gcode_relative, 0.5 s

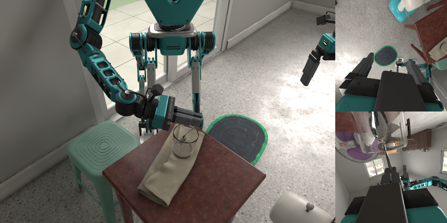R 539 36 666, 17 96 -21, -99 17 0, 8. L 506 384 775, 0 0 -100, 0 -100 0, 94. Camera 1019 -74 1146, -73 4 -68, 5 100 0

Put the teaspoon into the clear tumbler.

T1 G91 G1 X-0.3 Y-2.6 Z-23.2 A0.0 B0.0 C0.0 S0.1
